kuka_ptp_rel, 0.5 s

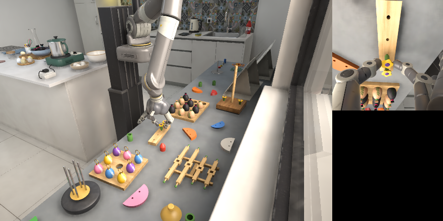R joints 23 58 -27 118 -109 -43 -91, 334 -248 860, -6 25 -97, -100 -8 4, 24, tips 0 -25 176, 30 116 164, 0 22 178, -30 117 164. Torso joints 922. Base. Camera 840 -1044 1451, -45 76 -48, 87 49 -3

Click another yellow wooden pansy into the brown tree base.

PTP_REL {A1 -0.67, A2 -1.61, A3 -1.01, A4 0.77, A5 -0.99, A6 -1.01, A7 1.22}
GRIP(9.0)
SET_ring({ring_x 0.0, ring_y -1.9, ring_z 0.8})
